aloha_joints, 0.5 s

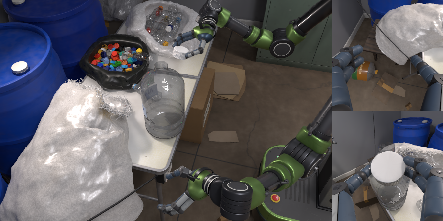R joints -7 29 91 80 -96 39, 668 65 369, 54 80 -25, 83 -56 0, 54, tips 0 -35 145, 12 36 147, -12 36 147. L joints 57 29 90 69 -106 49, 564 626 292, 81 12 -57, 14 -99 0, 88, tips 0 53 145, 12 -52 147, -12 -52 147. Torso joints 558. Camera 395 1069 1153, 23 -64 -73, -96 -29 -4
[0.996, 0.509, 1.563, 1.197, -1.849, 0.850, 0.70, 0.000, 0.053, 0.145, 0.012, -0.052, 0.147, -0.012, -0.052, 0.147, -0.124, 0.500, 1.595, 1.402, -1.668, 0.680, 0.43, 0.000, -0.035, 0.145, 0.012, 0.036, 0.147, -0.012, 0.036, 0.147, 0.558]

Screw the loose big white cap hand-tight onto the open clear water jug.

[0.996, 0.509, 1.564, 1.197, -1.849, 0.851, 0.70, 0.000, 0.053, 0.145, 0.012, -0.052, 0.147, -0.012, -0.052, 0.147, -0.222, 0.633, 1.408, 1.367, -1.570, 0.637, 0.31, 0.000, -0.026, 0.144, 0.012, 0.028, 0.146, -0.012, 0.028, 0.146, 0.558]
